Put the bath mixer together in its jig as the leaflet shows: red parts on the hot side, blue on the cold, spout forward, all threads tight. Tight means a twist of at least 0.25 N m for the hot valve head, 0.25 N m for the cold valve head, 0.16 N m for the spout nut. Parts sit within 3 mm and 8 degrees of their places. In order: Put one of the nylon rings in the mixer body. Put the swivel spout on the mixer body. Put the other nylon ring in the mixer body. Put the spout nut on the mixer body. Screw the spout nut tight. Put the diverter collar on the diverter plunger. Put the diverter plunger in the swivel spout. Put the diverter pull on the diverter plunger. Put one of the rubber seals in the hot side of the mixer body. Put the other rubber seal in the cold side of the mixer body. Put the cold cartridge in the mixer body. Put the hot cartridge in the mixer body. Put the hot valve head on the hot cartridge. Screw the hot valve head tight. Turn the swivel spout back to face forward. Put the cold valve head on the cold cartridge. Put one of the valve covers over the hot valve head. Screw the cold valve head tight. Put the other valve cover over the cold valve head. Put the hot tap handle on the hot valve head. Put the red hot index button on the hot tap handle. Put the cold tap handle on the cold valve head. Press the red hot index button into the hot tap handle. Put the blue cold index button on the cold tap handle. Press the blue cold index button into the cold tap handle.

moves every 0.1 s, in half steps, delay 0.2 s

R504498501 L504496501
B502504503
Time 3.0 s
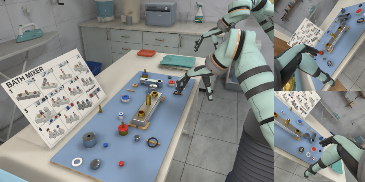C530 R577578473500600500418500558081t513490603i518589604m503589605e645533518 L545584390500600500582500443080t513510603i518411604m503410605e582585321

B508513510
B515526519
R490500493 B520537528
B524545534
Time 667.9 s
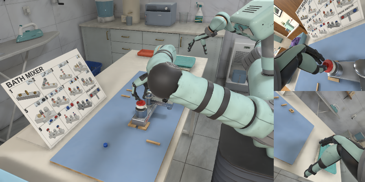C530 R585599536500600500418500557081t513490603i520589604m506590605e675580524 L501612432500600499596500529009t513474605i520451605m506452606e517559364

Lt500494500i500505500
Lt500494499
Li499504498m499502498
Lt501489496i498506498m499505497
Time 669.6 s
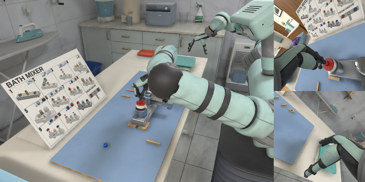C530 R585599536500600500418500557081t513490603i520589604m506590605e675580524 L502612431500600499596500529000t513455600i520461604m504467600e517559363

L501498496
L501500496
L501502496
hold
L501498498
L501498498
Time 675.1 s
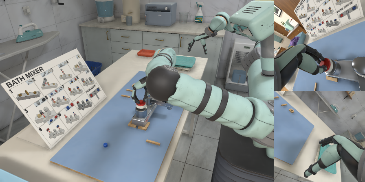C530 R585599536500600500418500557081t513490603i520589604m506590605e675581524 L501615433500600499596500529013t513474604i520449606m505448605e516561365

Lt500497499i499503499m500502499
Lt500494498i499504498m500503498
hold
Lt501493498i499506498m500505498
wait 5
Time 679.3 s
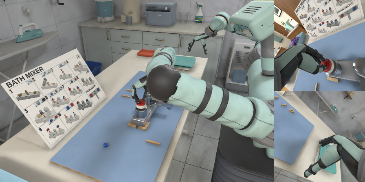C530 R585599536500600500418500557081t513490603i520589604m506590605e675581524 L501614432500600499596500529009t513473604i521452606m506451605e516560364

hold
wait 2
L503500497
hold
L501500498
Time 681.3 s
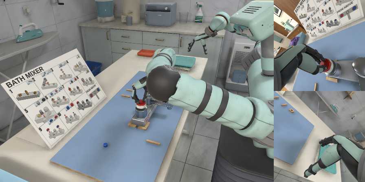C530 R585599536500600500418500557081t513490603i520589604m506590605e675581524 L501615433500600500596500529011t513474605i521452605m506450605e516561365

L501486498t500505500i500495500
L502482499t500501500i500495500
L503484497t500499500i500498500
L503490497t500498500
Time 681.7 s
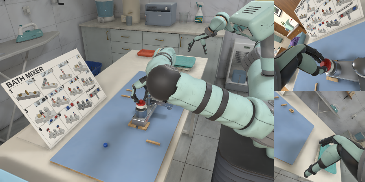C530 R585599536500600500418500557081t513490603i520589604m506590605e675581524 L501614433500600499596500529020t512479605i520446605m506445605e516560364

L501494498
hold
Lt500497500i500503500m500503500
Lt500495500i500505500m500505500
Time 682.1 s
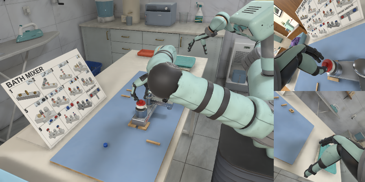C530 R585599536500600500418500557081t513490603i520589604m506590605e675581524 L501612433500600499596500529020t513477605i520444605m506445605e517559364

Lt500495500i500505500m500505500
Lt500495500i499505500m500505500
Lt500495500i499505500m500505500
Lt500495500i500506500m500505500
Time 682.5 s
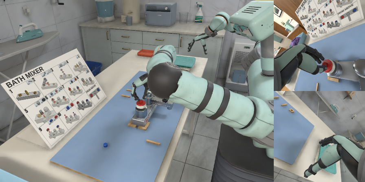C530 R585599536500600500418500557081t513490603i520589604m506590605e675581524 L501612433500600499596500529012t513473605i521449605m506449605e517559364

Lt500495500i500506500m500506500
Lt500495500i500505500m500505500
Lt500497500i500502500m500501500
Lt501492497i499505498m499504498
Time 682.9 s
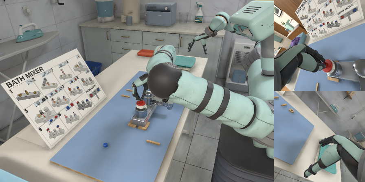C530 R585599536500600500418500557081t513490603i520589604m506590605e675581524 L501612433500600499596500529000t513467605i520455606m506456606e517559364

Lt501485494i498509496m499508496
Lt503477489i497511495m498512494
Lt504474487i496511495m498512493
L503500497t502486495i498503499m498505497
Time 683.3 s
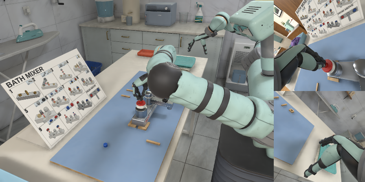C530 R585599536500600500418500557081t513490603i520589604m506590605e675581524 L501612433500600499596500529000t512464604i520460605m505458605e517559364

L503502497t500492498i498500500m498503499
Lt501492497
Lt501490496i498503498m500504497
Lt502491496m500504497
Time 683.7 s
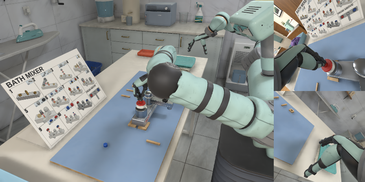C530 R585599536500600500418500557081t513490603i520589604m506590605e675581524 L502613433500600499596500529000t512462604i520460605m505459605e517559364

Lt502489496m500505497
Lt503485493i498506497m499507496
Lt503484493m499508496
hold
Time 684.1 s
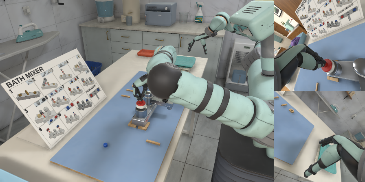C530 R585599536500600500418500557081t513490603i520589604m506590605e675581524 L502613433500600499596500529000t512462604i519461605m505459605e517559364

Lt503482492i498507497m500509495
Lt503483492i498506497m500508495
Lt503485493i498505497m500507496
Lt502490496i499504498m499505497
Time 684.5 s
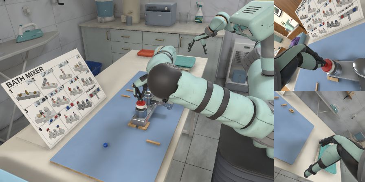C530 R585599536500600500418500557081t513490603i520589604m506590605e675581524 L502613433500600499596500529000t512461603i519462604m504460605e517559364

Lt502485493i498507497m498508496
Lt503481491i497510496m498509495
Lt503481490m500510494
Lt502488494i498507497m500507496
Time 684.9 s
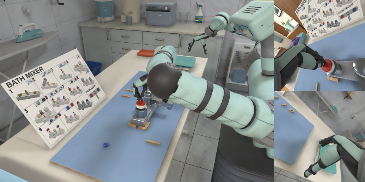C530 R585599536500600500418500557081t513490603i520589604m506590605e675581524 L502613433500600499596500529000t512459603i520460605m504459605e517559364

Lt501495498i500503498m499503498
Lt502492497i499504498m500504498
Lt501492497
hold
Lt501494497i499503499m499503498
hold
Lt501492497m499504498
Lt502485493i497507497m499508496
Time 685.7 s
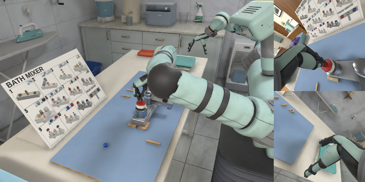C530 R585599536500600500418500557081t513490603i520589604m506590605e675581524 L502613433500600499596500529000t512460603i520460605m505460604e517559364

Lt503484492i497508496
Lt503486493
Lt504482490i498510495m502508495
Lt505480489m502509494
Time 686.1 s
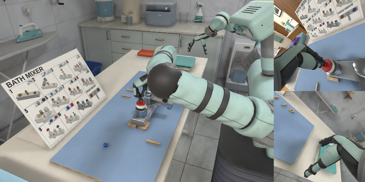C530 R585599536500600500418500557081t513490603i520589604m506590605e675581524 L502613433500600499596500529000t511457602i518461604m502461604e517559364

L501500498i498510495m501510494
L499502498t504481490
L499502498t503484491i498509495m500509494
L501504498t502488494i498507497m500507496
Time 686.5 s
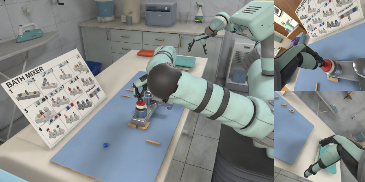C530 R585599536500600500418500557081t513490603i520589604m506590605e675581524 L501613433500600499596500529000t512457602i519461604m504460604e517559365

L501504498
Lt501487493m499507496
Lt498504502i499499500m499498501
Lm499499501
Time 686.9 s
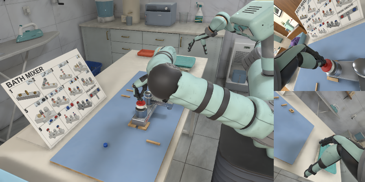C530 R585599536500600500418500557081t513490603i520589604m506590605e675581524 L501613433500600499596500529000t515457602i521460605m506461604e517560365

Lt500492496i497505498m499504498
Lt501490495
Lt501491496
Lt501492496
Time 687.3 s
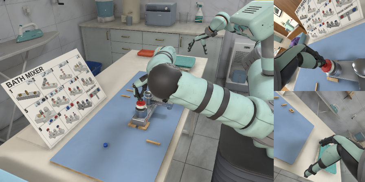C530 R585599536500600500418500557081t513490603i520589604m506590605e674581524 L501613433500600500596500529000t513457602i520460605m505461604e517560365

Lt501493497i498505498m500503499
Lt501494497
hold
Lt501494498i499504498m500502499
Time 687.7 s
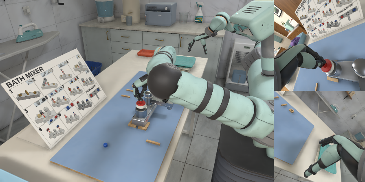C530 R585599536500600500418500557081t513490603i520589604m506590605e674581524 L501613433500600500596500529000t513457602i520460605m505462604e517560365

Lt501493497i498505498m500503498
Lt501492497i498505498
Lt501495498i498504499m500502499
Lt500497499i499503499m500501500
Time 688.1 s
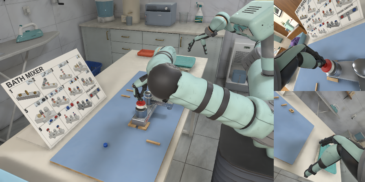C530 R585599536500600500418500557081t513490603i520589604m506590605e674581524 L501613433500600500596500529000t513457602i520460605m505462604e517560365

Lt500499499i499502499m501500500
hold
L501506496
L501508496t500493497i498505498m500502499
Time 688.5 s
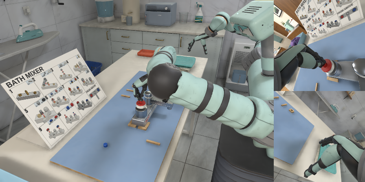C530 R585599536500600500418500557081t513490603i520589604m506590605e674581524 L501613433500600500596500529000t513457603i520460605m505462604e517560365

Lt501490496i498506497m499503498
L499508496
Lt501492497i498505498
hold
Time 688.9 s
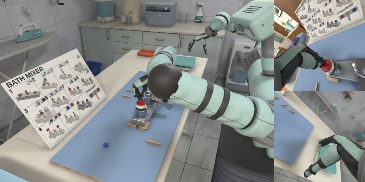C530 R585599536500600500418500557081t513490603i520589604m506590605e674581524 L501613433500600500596500529000t513457602i520460605m504462603e516560364

hold
L499510496t501493497m501502499
Lt501494497
L499512498i499504498
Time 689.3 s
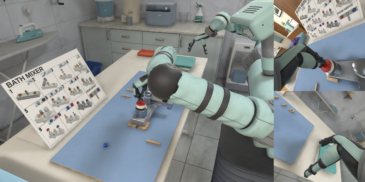C530 R585599536500600500418500557081t513490603i520589604m506590605e674581524 L501613433500600500596500529000t513457603i520460605m504462603e516560364

L499514498t500495498m500501500
Lt501492497i498505498m500503499
Lt500495498i498504498m500501499
L499512498t500498499i498502499m500500501
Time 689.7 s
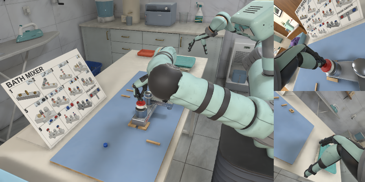C530 R585599536500600500418500557081t513490603i520589604m506590605e674581524 L501614433500600500596500529000t514457602i521460605m505462603e516560365

R499496498
Lt500493497i498505498m500502499
L499514498t501491496i498506497m500503498
L499516498
L498518499m500503499
Lt500492497i498505498
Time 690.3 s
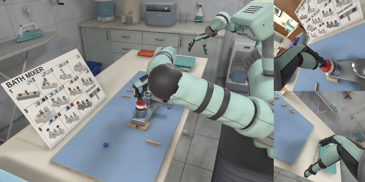C530 R585599536500600500418500557081t513490603i520589604m506590605e674581524 L501614433500600500596500529000t514457602i520460605m505462603e516560365

L496518499
Lt500495498i498504498m500501499
Lt499499500i499502500m500499501
hold
Lt500496498i498504498m500501499
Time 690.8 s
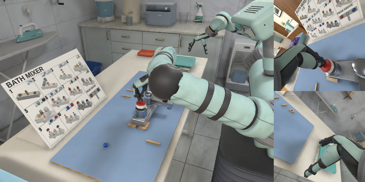C530 R585599536500600500418500557081t513490603i520589604m506590605e674580524 L501614433500600500596500529000t514457602i521460605m505462603e516560365

L497514497t500494497i497505498m500502499
L499508496t501490495i497507497m500504498
L500504494t502485492i496510495m499507496
L500498494t501487493m499506497
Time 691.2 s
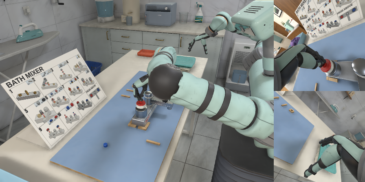C530 R585599536500600500418500557081t513490603i520589604m506590605e674581524 L501614433500600500596500529000t514457602i520459605m505462603e516560365

L500490494t501487494i497509496
L502486494t501486493
L503486497t500494497i498504498m500500499
Lt499510501i499493500m500490501
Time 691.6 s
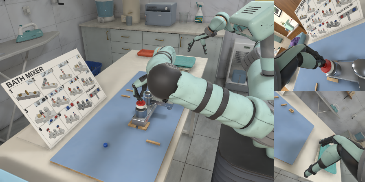C530 R585599536500600500418500557081t513490603i520589604m506590605e674581524 L501613433500600499596500529000t514457602i520459605m505462603e517559364

Lt499518502i500484501m500483502
Lt499520503i500486501m501485503
Lt499520503i500490500m500486503
Lt499510501i499496500
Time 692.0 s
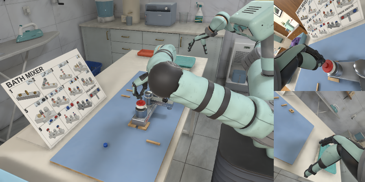C530 R585599536500600500418500557081t513490603i520589604m506590605e675581524 L501612433500600499596500529001t514464603i521449606m505452604e517558364

L501498496
hold
hold
hold
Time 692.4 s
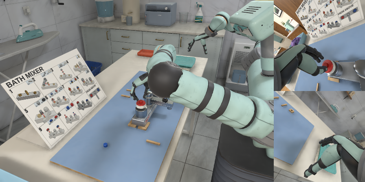C530 R585599536500600500418500557081t513490603i520589604m506590605e675581524 L501612433500600499596500529023t513478604i520443606m505443605e517558364

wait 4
L503502497
L503506497e494514505
L501508498
L501510498
L501508496
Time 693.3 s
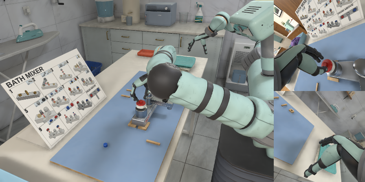C530 R585599536500600500418500557081t513490603i520589604m506590605e675581524 L501613433500600499596500529023t513478604i520443606m505443605e516560364

L501506496
L503504497
L503500497
hold
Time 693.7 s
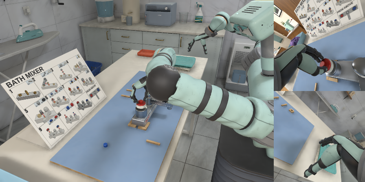C530 R585599536500600500418500557081t513490603i520589604m506590605e675581524 L501615433500600499596500529023t513478604i520443606m505443605e516561365

hold
Lt500494500i500506500m500505500
hold
Li500503499m500505500
Lt500496500i500501499m500505500
L501498498t500501500m500505500
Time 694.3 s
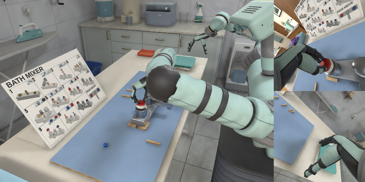C530 R585599536500600500418500557081t513490603i520589604m506590605e675581524 L501615432500600499596500529016t513474604i520444606m505446605e516561364

Lm500503500
Lt500495499i499502500m500501499
hold
Li500503500m500501499
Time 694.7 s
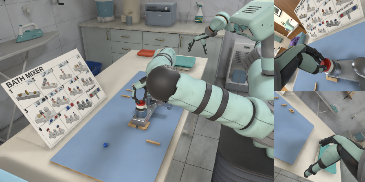C530 R585599536500600500418500557081t513490603i520589604m506590605e675581524 L501615432500600499596500529014t513475605i520446605m505450606e516561364

hold
Lt500496499m500502499
hold
Li500500499
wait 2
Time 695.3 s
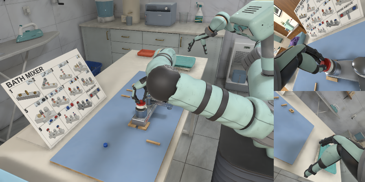C530 R585599536500600500418500557081t513490603i520589604m506590605e675581524 L501615432500600499596500529011t513473605i520449605m505450605e516561364

hold
L501496496
L501494498
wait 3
L501494496
Lt501494498i500501500m500503499
Lt501495498m500502499
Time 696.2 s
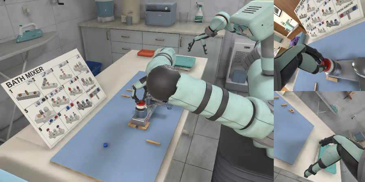C530 R585599536500600500418500557081t513490603i520589604m506590605e675581524 L501615432500600499596500529011t513473605i520448604m505450605e516561365

L501498498t500496499m500501500
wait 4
L501498496
Lt501496499m500502499
Lt501495499i499501500
hold
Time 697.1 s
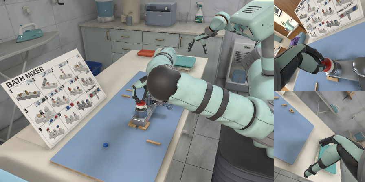C530 R585599536500600500418500557081t513490603i520589604m506590605e675581524 L502614432500600499596500529008t513471604i520449605m505451605e516560364

Lt500496499i500501500
Lt500499500i501500500m500501500
Lt500501500i501499500m500499500
Lt500502500i500498500m500498500
Lt500502500i500497500m500497500
L501498498t500503500i500497500m500497500
Lt500507500i500494500m500493500
Lt500510499i500492500m500491500
Lt500508500
